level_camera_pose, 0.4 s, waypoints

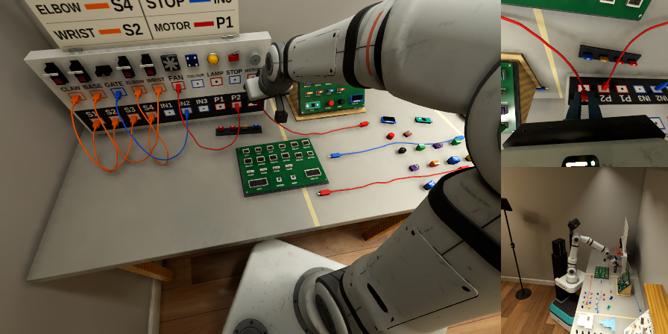R 24 391 509, -21 80 56, -94 0 -35, 12. Base. Head 21 56. Camera 498, 0 83 56, 100 0 0
R506598377479580556406500465012 B500500500 E500500

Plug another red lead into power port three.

R504606378487578561402500480000
